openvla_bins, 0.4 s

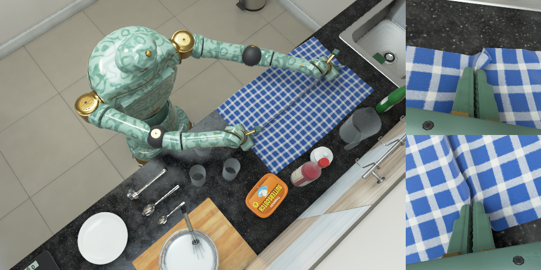R 213 10 1333, 48 0 88, 50 82 -28, 3. L 653 -327 1448, 74 -16 66, 46 84 -31, 3. Camera 1280, -1 -33 -94

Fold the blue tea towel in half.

125 115 104 128 128 128 13 124 117 104 128 128 128 13
